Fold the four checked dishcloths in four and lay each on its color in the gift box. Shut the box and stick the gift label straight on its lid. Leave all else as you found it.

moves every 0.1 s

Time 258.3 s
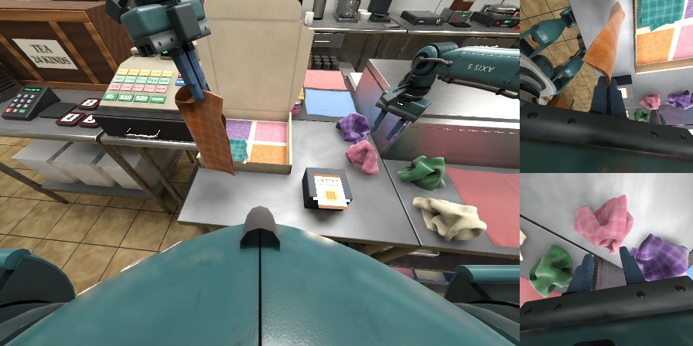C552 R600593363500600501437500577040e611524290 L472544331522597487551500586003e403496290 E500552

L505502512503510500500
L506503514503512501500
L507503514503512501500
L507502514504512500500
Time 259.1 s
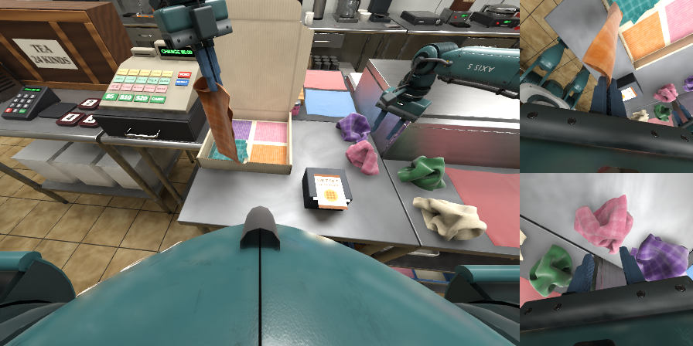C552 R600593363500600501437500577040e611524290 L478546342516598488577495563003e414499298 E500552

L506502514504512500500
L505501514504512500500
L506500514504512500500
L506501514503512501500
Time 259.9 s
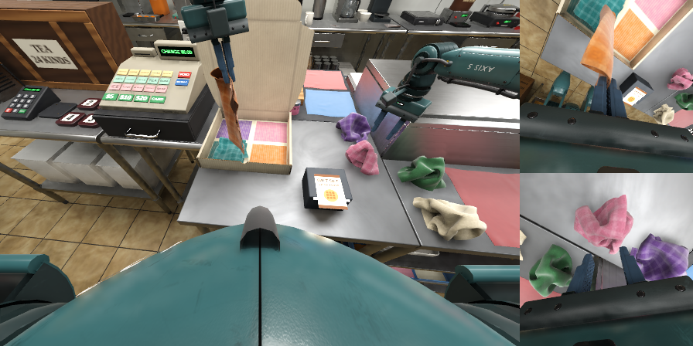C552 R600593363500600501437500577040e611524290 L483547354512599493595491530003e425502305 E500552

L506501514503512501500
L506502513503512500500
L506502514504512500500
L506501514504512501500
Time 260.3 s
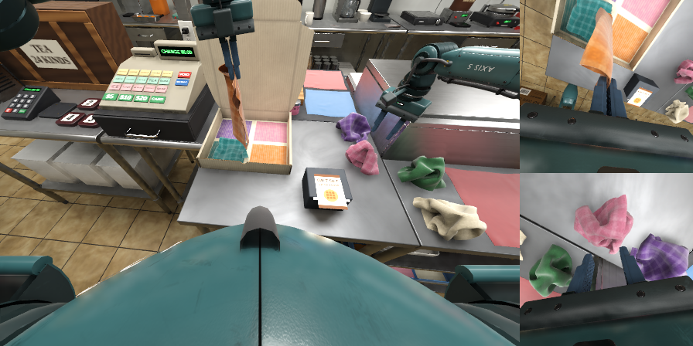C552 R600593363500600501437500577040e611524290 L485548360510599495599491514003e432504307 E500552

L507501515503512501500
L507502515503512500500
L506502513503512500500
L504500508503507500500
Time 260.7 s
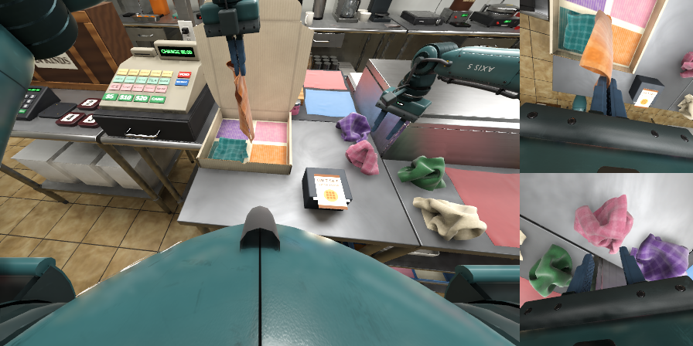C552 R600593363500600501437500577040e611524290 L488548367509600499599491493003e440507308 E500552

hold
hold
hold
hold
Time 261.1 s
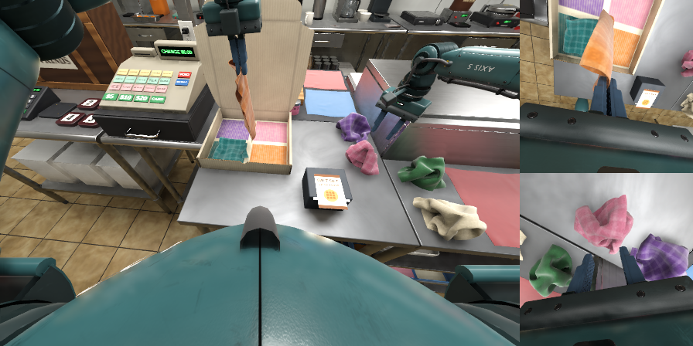C552 R600593363500600501437500577040e611524290 L489548367509600500599491491003e440507309 E500552

L500500500500501500500
hold
hold
hold
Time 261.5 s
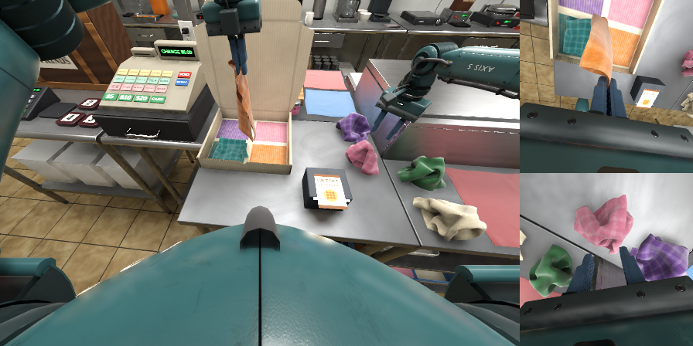C552 R600593363500600501437500577040e611524290 L489548367509600500599491490003e440507309 E500552

hold
hold
hold
hold
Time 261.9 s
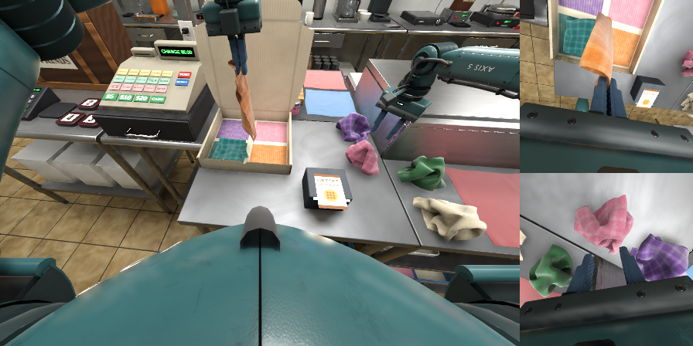C552 R600593363500600501437500577040e611524290 L489548367509600500599491490003e440507309 E500552

hold
hold
hold
hold
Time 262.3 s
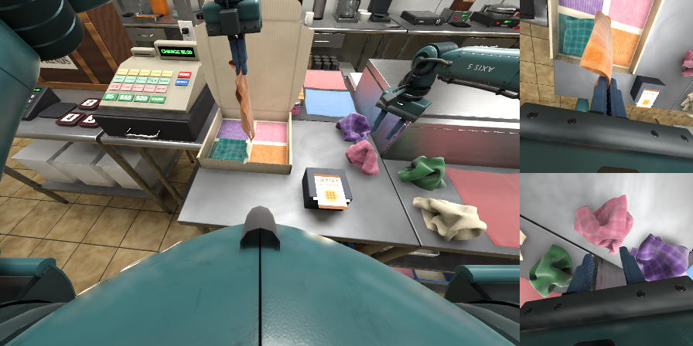C552 R600593363500600501437500577040e611524290 L489548367509600500599491490003e440507309 E500552

hold
hold
hold
hold
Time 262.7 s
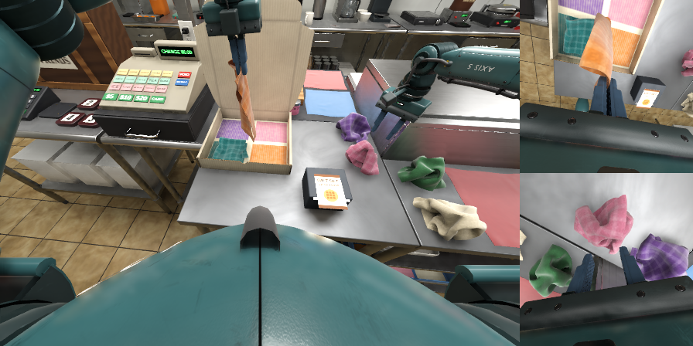C552 R600593363500600501437500577040e611524290 L489548367509600500599491490003e440507309 E500552

hold
hold
hold
hold
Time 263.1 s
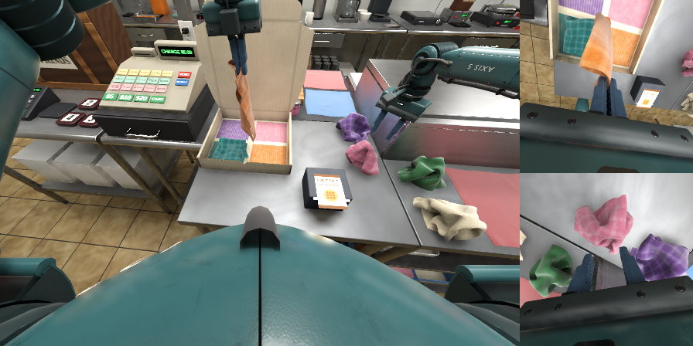C552 R600593363500600501437500577040e611524290 L489548367509600500599491490003e440507309 E500552

hold
hold
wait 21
L500500500499507501500
L500500499499515502500
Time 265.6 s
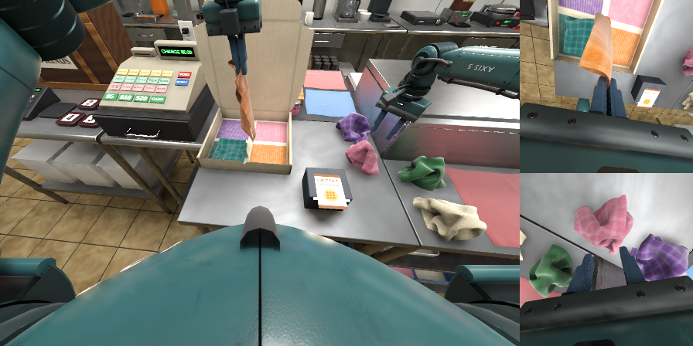C552 R600593363500600501437500577040e611524290 L489548368508600499599492486003e441507309 E500552

L501501499500517503500
L500500499500517503500
L500500499499517502500
L499500499499517502500
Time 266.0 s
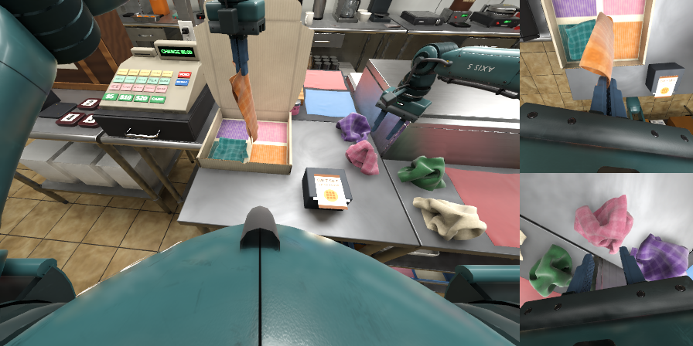C552 R600593363500600501437500577040e611524290 L489548367504600496592495462003e444508309 E500552

L499501499500518502500
L499500499500518503500
L500500499500517503500
L500500500499517502500
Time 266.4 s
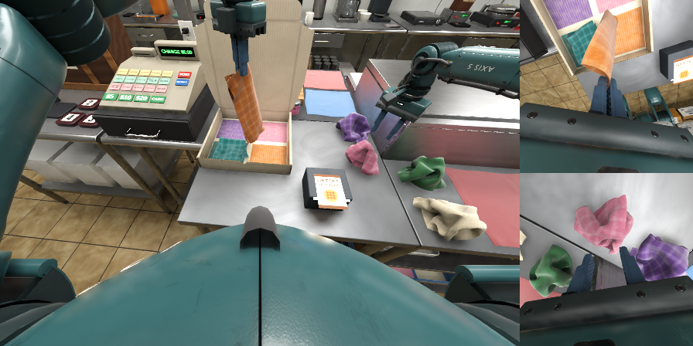C552 R600593363500600501437500577040e611524290 L489548367500600496581498441003e447508309 E500552

L499500500499517502500
L499500500500517503500
L500499500500517503500
L500499500499517502500
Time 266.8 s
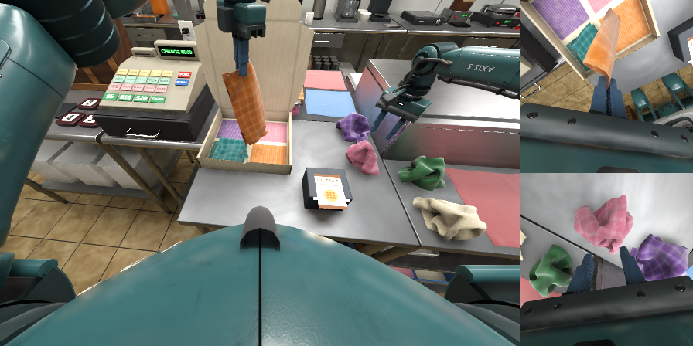C552 R600593363500600501437500577040e611524290 L488548367495600496563500422003e450509309 E500552

L500500500499517502500
L500501500500517502500
L500500500500517502500
L500499500499517502500
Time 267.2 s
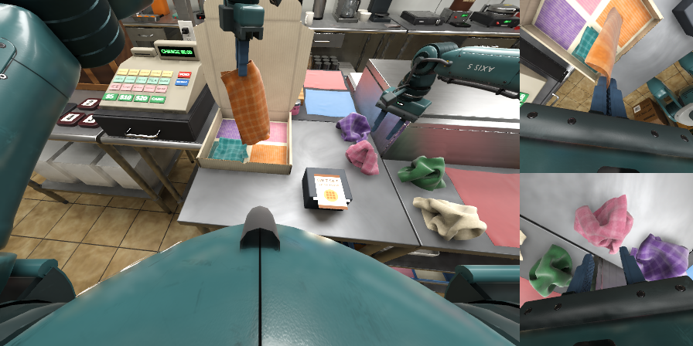C552 R600593363500600501437500577040e611524290 L488548367490599497538501408003e451509309 E500552

L501499500499518503500
L501500500500518503500
L500500500500517502500
L499500500499517502500
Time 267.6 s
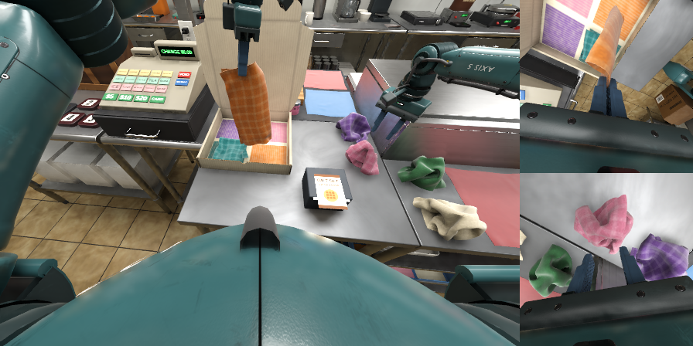C552 R600593363500600501437500577040e611524290 L489548367486599499515501401003e452508309 E500552

L500500500499517502500
L501500500500517502500
L500499501501517502500
L499499500501517501500e492493498
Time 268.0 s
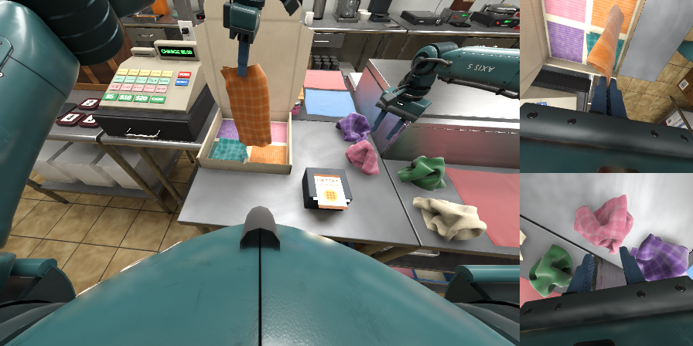C552 R600593363500600501437500577040e611524290 L489548367483598503486501401003e451508309 E500552

L499500500502517500500
L500501501502517500500
L499500501501517501500
L500500500501517501500
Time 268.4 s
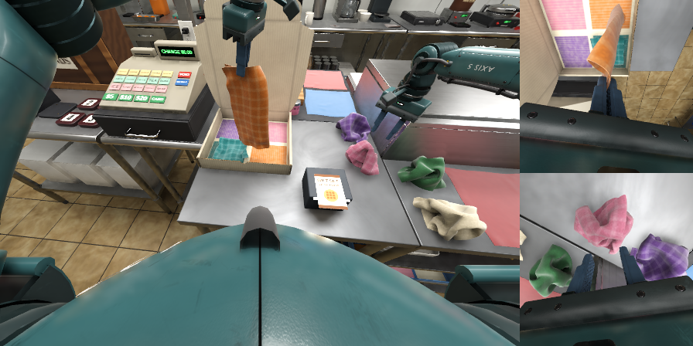C552 R600593363500600501437500577040e611524290 L489548367484598510461503408003e446506308 E500552

L500500500502517500500
L499500500502517500500
L499500500502517500500
L501500500502517501500
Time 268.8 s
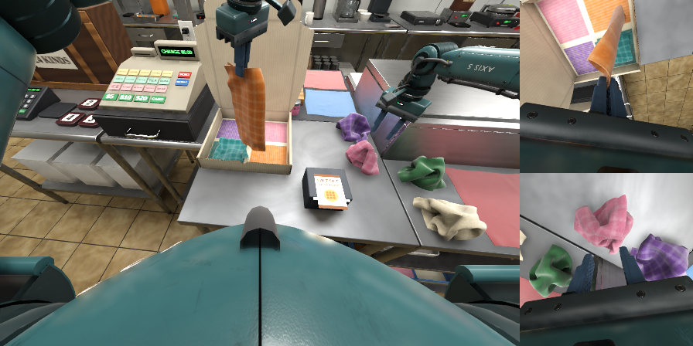C552 R600593363500600501437500577040e611524290 L489548367487598517439505421003e441505308 E500552

L501500500502517501500
L501501500501517501500
L500501500501517500500
L499501500501517500500
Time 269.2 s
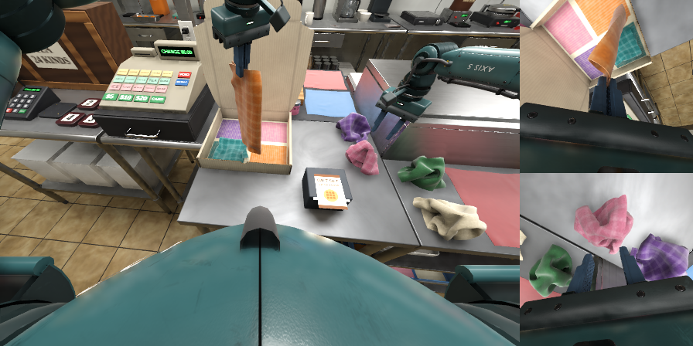C552 R600593363500600501437500577040e611524290 L489549367491597522421506440003e436505308 E500552

L499500500502517500500
L501500500502517501500
L501500500502517501500
L500500500502518501500
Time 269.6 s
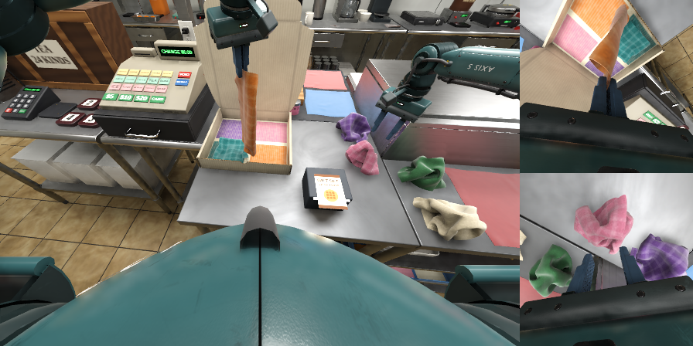C552 R600593363500600501437500577040e611524290 L489549367496596526408507462003e432505307 E500552

L500499501502517500500
L500500500501517500500
L501500499501517501500
L501500499502517501500
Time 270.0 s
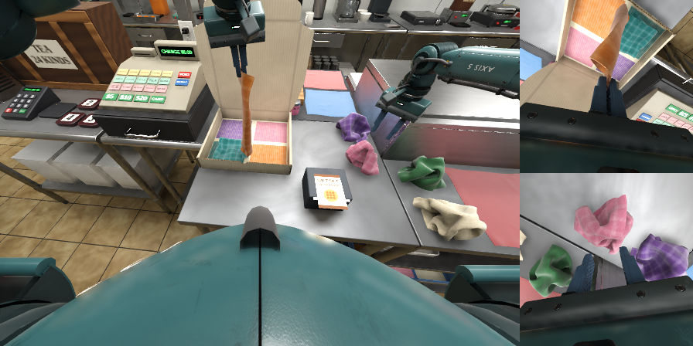C552 R600593363500600501437500577040e611524290 L489549367503596529401506488003e427507307 E500552

L500500500502517501500
L500501500501516500500
L500501500501510500500
L500500500
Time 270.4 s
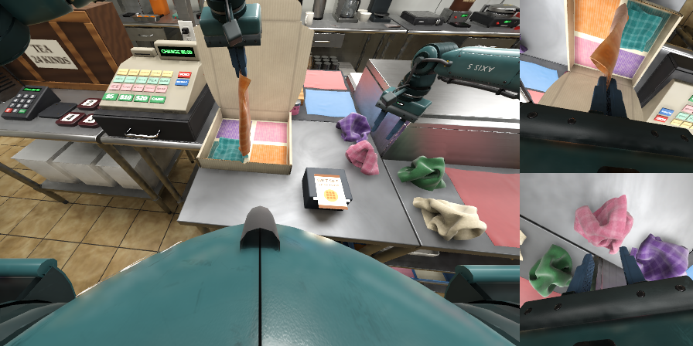C552 R600593363500600501437500577040e611524290 L489549367508595530401506509003e424508307 E500552

hold
hold
hold
hold
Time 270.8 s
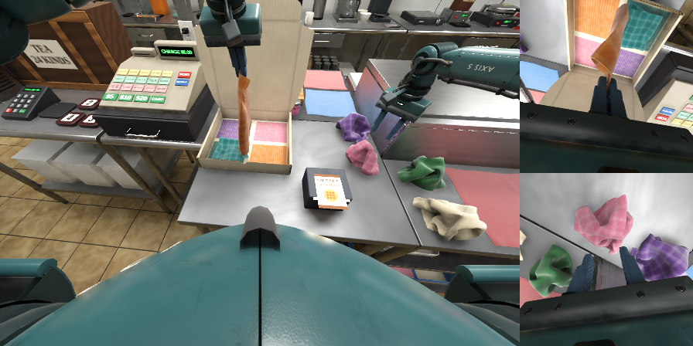C552 R600593363500600501437500577040e611524290 L489549367508595530401506509003e424508307 E500552

hold
hold
hold
hold
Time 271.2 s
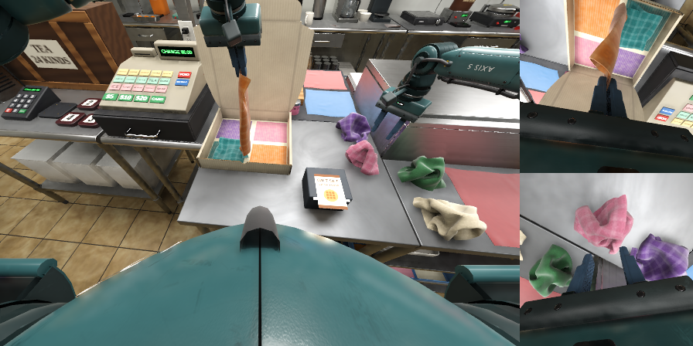C552 R600593363500600501437500577040e611524290 L489549367508595530401506509003e424508307 E500552

hold
hold
hold
hold
hold
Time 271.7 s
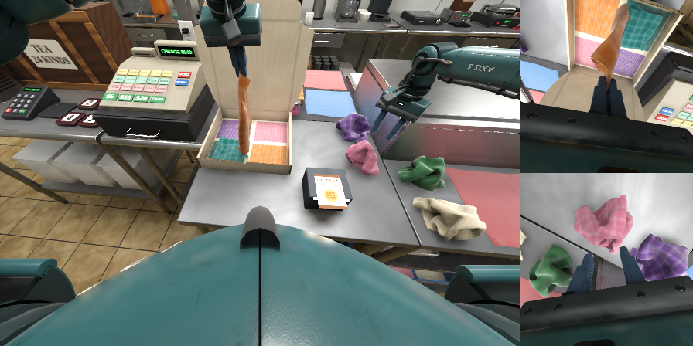C552 R600593363500600501437500577040e611524290 L489549367508595530401506509003e424508307 E500552

hold
hold
hold
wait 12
L500507501
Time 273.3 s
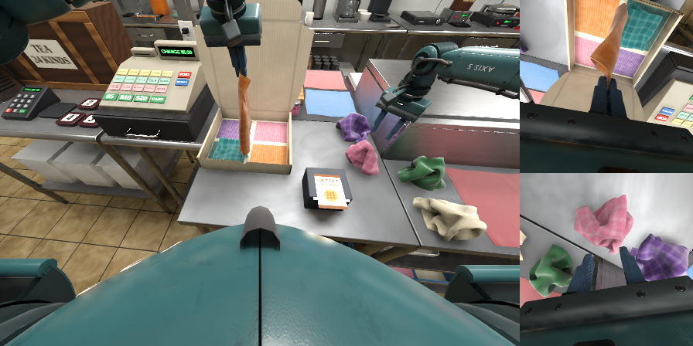C552 R600593363500600501437500577040e611524290 L489549367508595530401506509003e424508307 E500552

L500514503
L499517504
L499516503
L500516503e499504501
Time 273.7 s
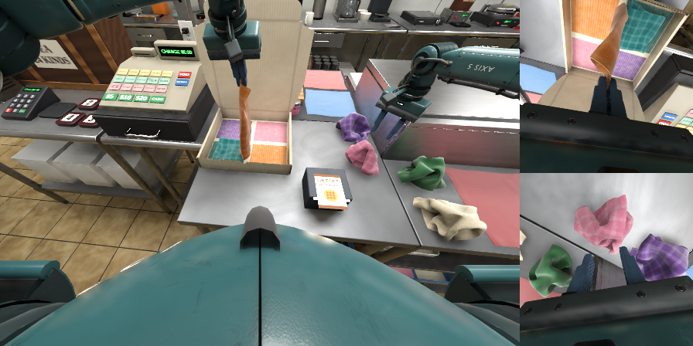C552 R600593363500600501437500577040e611524290 L489556369508595530401506509003e423511308 E500552

L501516503
L500516503
L500516502
L504516501
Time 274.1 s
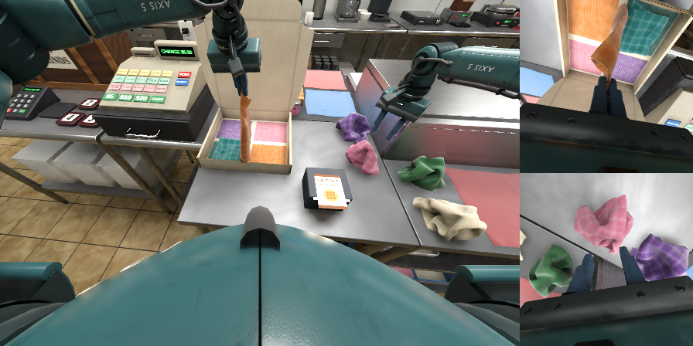C552 R600593363500600501437500577040e611524290 L489562370508595530401506509003e423514309 E500552

L509516499
L511512499
L510506499500501499500
L510504499
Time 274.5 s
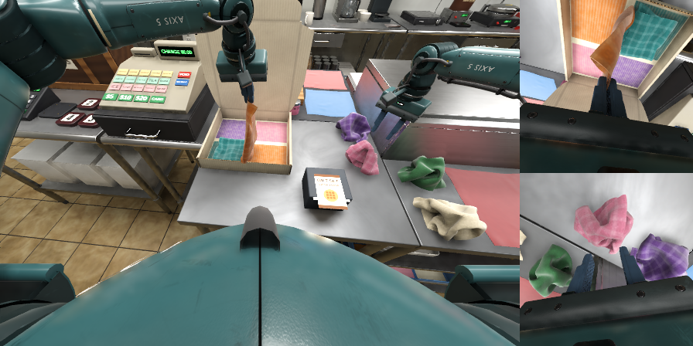C552 R600593363500600501437500577040e611524290 L494567369509595530401506510003e426516310 E500552

L511505499500500498500
L512506499
L512507499500500499500
L512508499500500499500
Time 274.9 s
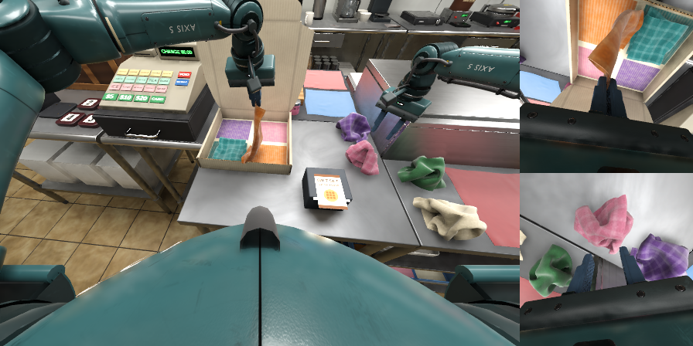C552 R600593363500600501437500577040e611524290 L499570369511595530401508510003e429517311 E500552

L511508499
L511508499500500499500
L511509499500500498500
L510510499
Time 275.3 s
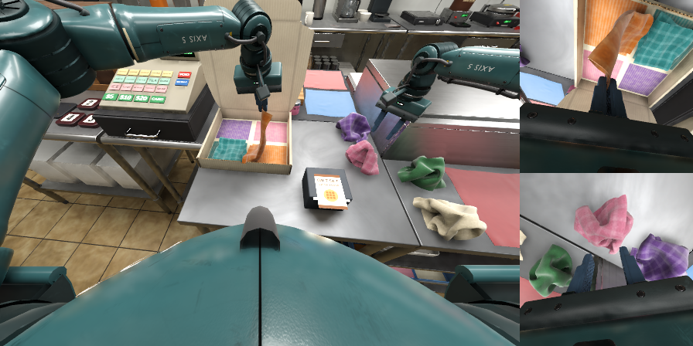C552 R600593363500600501437500577040e611524290 L504574368513595530401510509003e432519312 E500552

L511509499500501499500
L512510499500501499500
L512512499500500498500
L512513498
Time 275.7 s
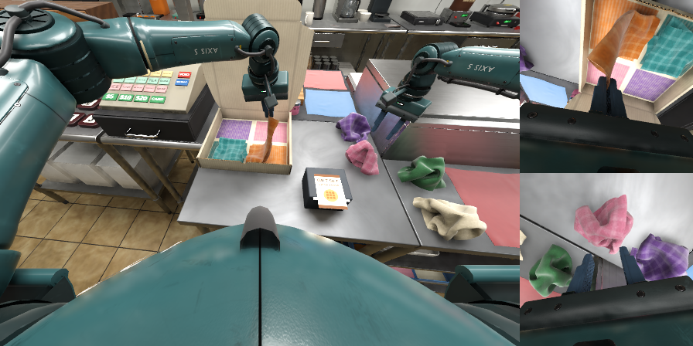C552 R600593363500600501437500577040e611524290 L508578368514594530401512510003e435522313 E500552

L513513498500500498500
L513513499
L513513499500500498500
L513513499
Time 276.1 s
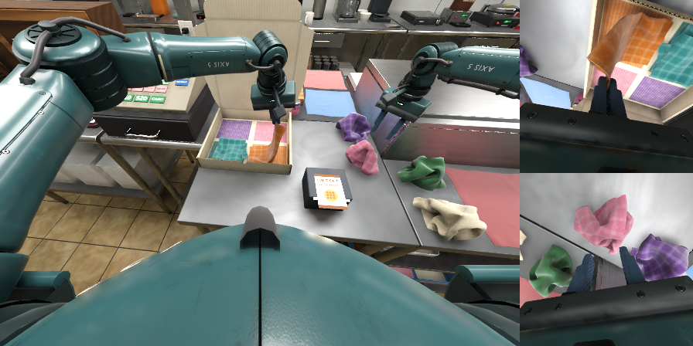C552 R600593363500600501437500577040e611524290 L515585367517594529402514509003e439525314 E500552

L512514500500500498500
L513515499
L513516498500500498500
L514515498
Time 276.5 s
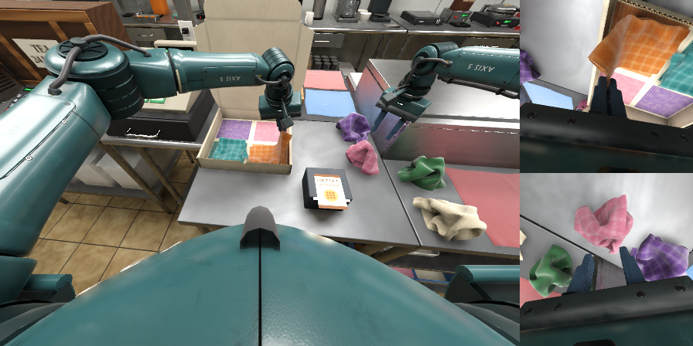C552 R600593363500600501437500577040e611524290 L520591367519594529402517509003e444529314 E500552

L512514499500500498500
L507509499
hold
hold
hold
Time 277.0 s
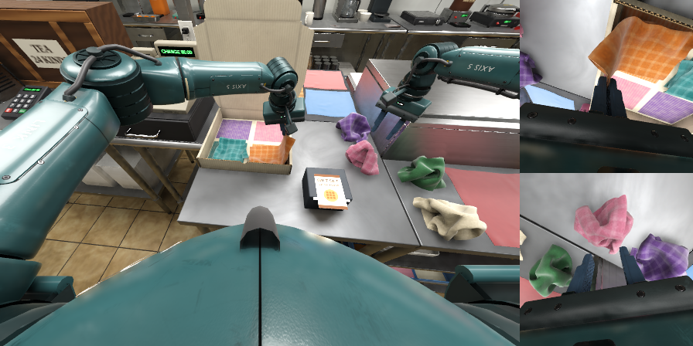C552 R600593363500600501437500577040e611524290 L523594366520593529402518509003e446532315 E500552

hold
hold
L495504501499500497500
L490509501499499494500
L487512501499499492500
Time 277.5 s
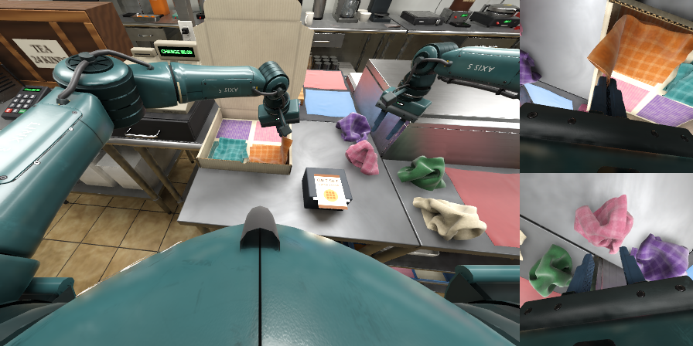C552 R600593363500600501437500577040e611524290 L520597367525593529403524508003e442533315 E500552

L488511501499499492500
L488510501499498492500
L488510500500498493500
L488510500500499493500
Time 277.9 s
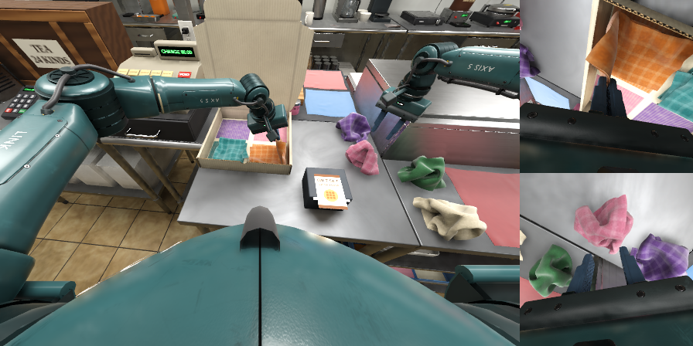C552 R600593363500600501437500577040e611524290 L515601367535589529406535506003e432538314 E500552

L488511500499499494500
L489510500499499494500
L490510500500499494500e484506496
L489510500500499494500
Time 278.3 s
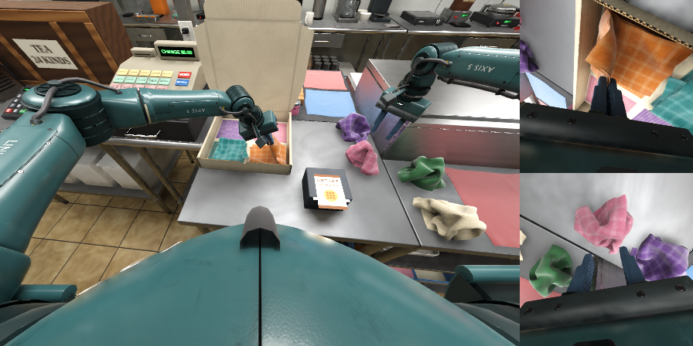C552 R600594363500600501437499577040e611525290 L510606367542586529410543504003e425542313 E500552

L489510499500499494500
L489510500500499494500
L490509500500499494500
L490509499499499495500
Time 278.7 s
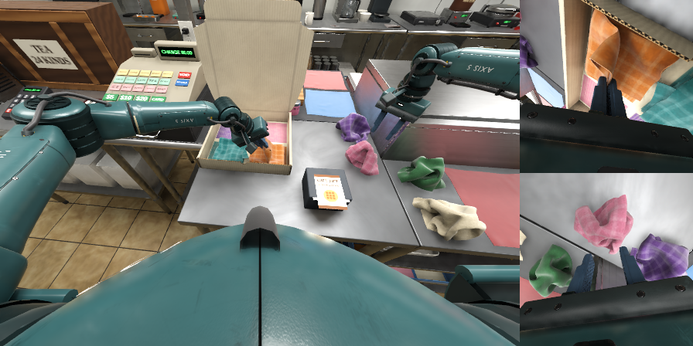C552 R600594363500600501437500577040e611525290 L505610367549582529414551503003e418546310 E500552

L490509499500499497500
L490509500500499497500
L490509500500499497500
L489509501500499497500
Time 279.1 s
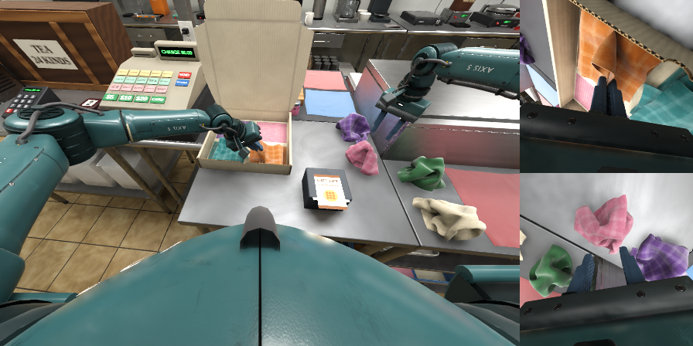C552 R600594363500600501437500577040e611525290 L501614367552580530416554501003e413549308 E500552

L490509501500500497500
L489509501500499497500
L490508500500499497500
L494504500
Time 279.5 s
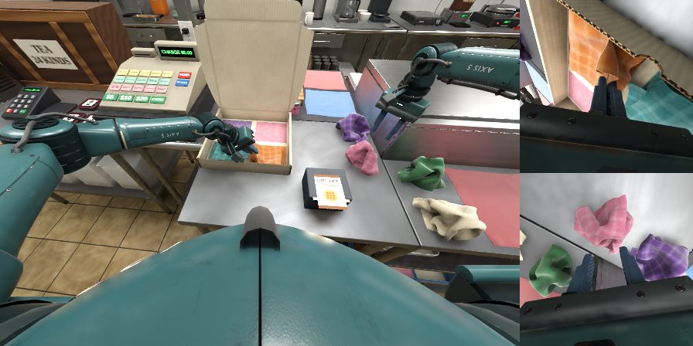C552 R600594363500600501437500577040e611525290 L496618367555578530418558501003e410553306 E500552

hold
hold
hold
L500500500500500500515
hold
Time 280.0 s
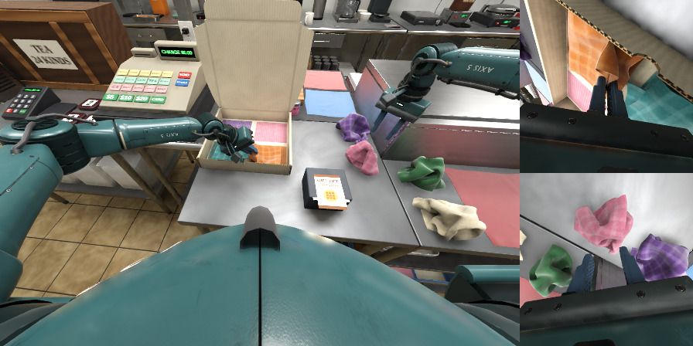C552 R600594363500600501437500577040e611525290 L496618367555578530418558501005e409553306 E500552

hold
hold
hold
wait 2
L495498500
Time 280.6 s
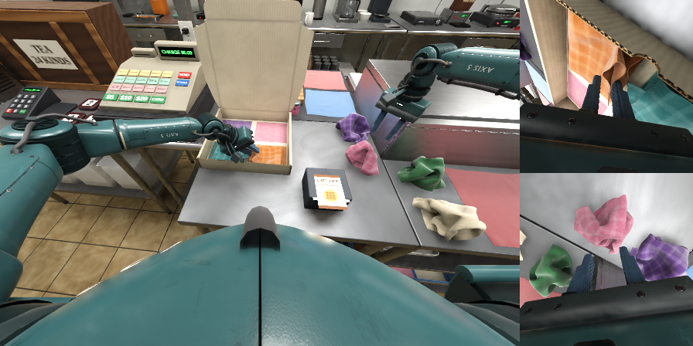C552 R600594363500600501437500577040e611525290 L496618367555578530419558501018e409553306 E500552

L491496500
L488495500
L489494500
L491492499500500502500
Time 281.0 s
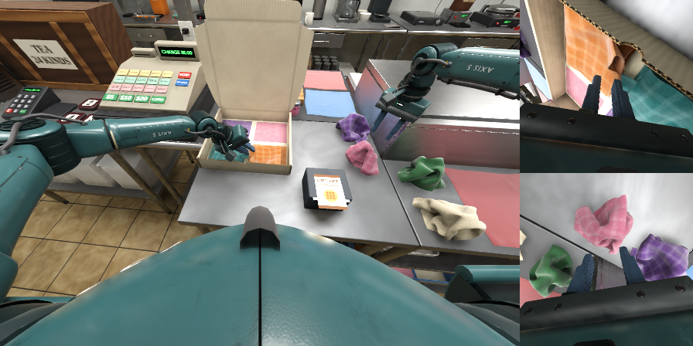C552 R600594363500600501437500577040e611525290 L492616367555578530418558501018e406552304 E500552

L492489499500500503500
L492488499500500503500
L493488498499500503500
L493488498499500503500
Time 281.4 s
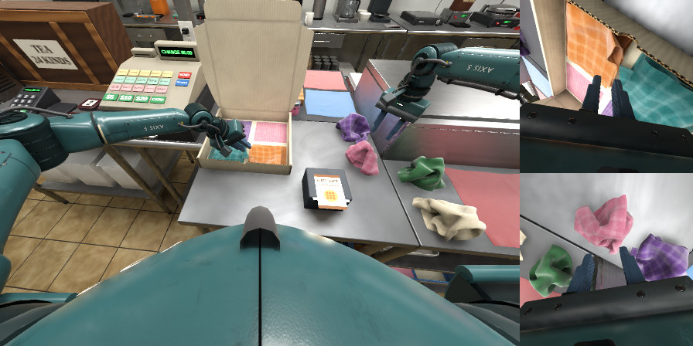C552 R600594363500600501437500577040e611525290 L488611366552580530416554500018e403548304 E500552

L493487499500500503500
L493488499500500504500
L493488499500500504500
L493488498500500503500
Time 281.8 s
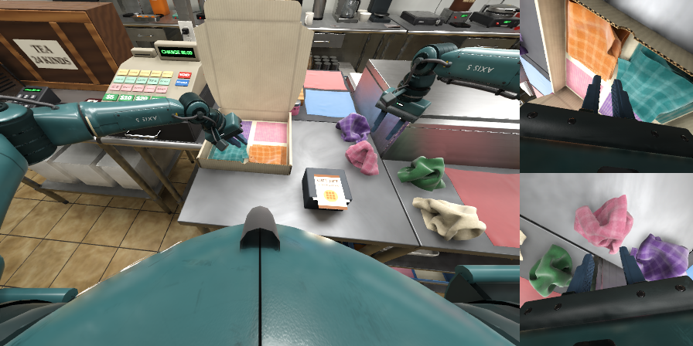C552 R600594363500600501437500577040e611525290 L485605366547583530413550500018e402544303 E500552

L493489499500500503500
L496493500
hold
hold
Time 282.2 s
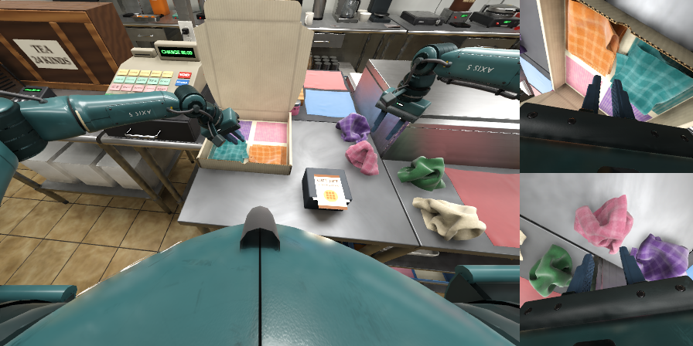C552 R600594363500600501437500577040e611525290 L483602366545584530412547500018e401542303 E500552

hold
R496501499500502500492 L497496497494499497506
R492503498500505500500 L494492494489497493500
R490503498500505500500 L492490494487495491500
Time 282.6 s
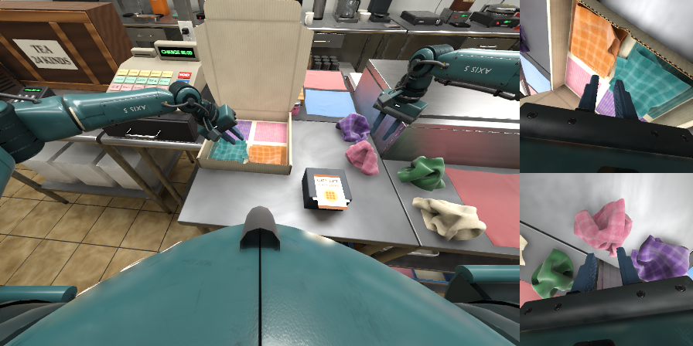C552 R598595363500600501440500580032e611525290 L482600364550584523415553492024e399542302 E500552

R490503499500505500500 L492490493487495492500
R490504499500505500500 L493490493487496492500
R491505499500505500500 L492490494487495492500
R491504499500505500500 L492490494486495492500
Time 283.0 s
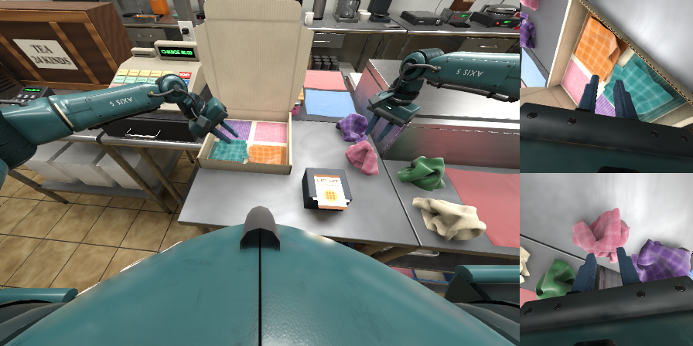C552 R594596362500600501447500585032e611525291 L478595361559580510423559475024e396543300 E500552

R491504499500505500500 L492490494486496492500
R491504499500505500500 L492490494487496492500
R491504498500506500500 L492490494487495492500
R491504498500506500500 L492489494487495492500
